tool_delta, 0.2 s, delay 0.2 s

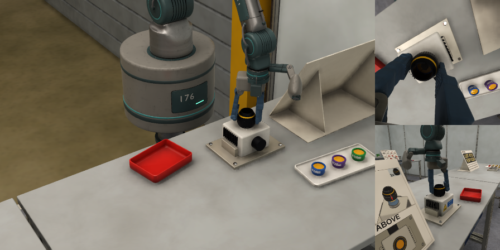R 192 970 1542, 1 100 -1, 98 -1 -18, 55. Base. Camera 1082, -1 54 84, 100 1 0

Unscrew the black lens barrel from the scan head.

R511500495501501467490 B500500500
